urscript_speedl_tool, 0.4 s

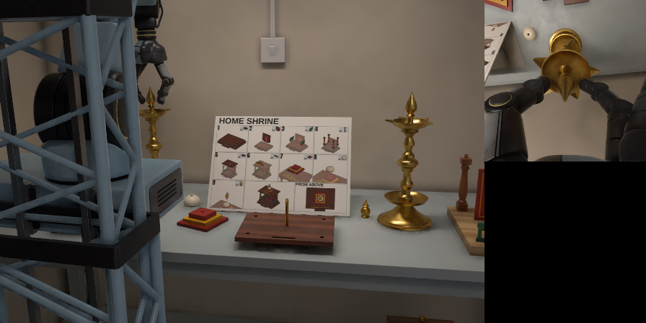R -292 193 1614, 0 100 0, -94 0 35, 43, tips 0 -34 176, 30 123 159, 0 32 178, -30 122 159. Camera 521, -1 25 97, 100 2 0

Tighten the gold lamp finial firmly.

speedl(in_tool([0.002, -0.001, -0.002, 0.00, 0.01, -1.72]), a=5)
rq_move(183)
set_thumb([0.000, 0.000, 0.000])
set_index([0.000, 0.000, 0.000])
set_middle([0.000, 0.000, 0.000])
set_ring([0.000, 0.000, 0.000])
